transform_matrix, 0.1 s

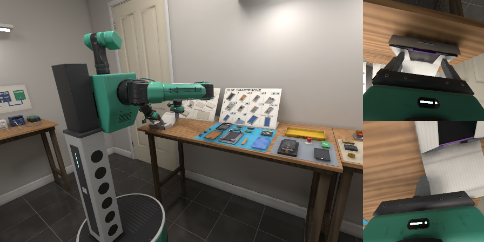R 590 -76 44, 0 14 -99, 0 99 14, 0. L 458 13 45, 62 0 -78, 0 100 0, 100. Base. Camera -536 -947 449, 77 57 -28, 57 -82 -7
right matrix: -1.000 0.004 0.003 0.590 0.005 0.991 0.136 -0.076 -0.003 0.137 -0.991 0.044; gripper: 0.000
left matrix: -0.781 0.002 0.624 0.458 0.002 1.000 -0.001 0.013 -0.624 0.000 -0.781 0.045; gripper: 0.100
base: 0.000 0.000 0.000

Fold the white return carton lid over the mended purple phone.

right matrix: -1.000 0.005 0.001 0.574 0.005 0.971 0.240 -0.074 0.000 0.240 -0.971 0.062; gripper: 0.001
left matrix: -0.790 0.010 0.613 0.458 0.006 1.000 -0.009 0.013 -0.613 -0.003 -0.790 0.036
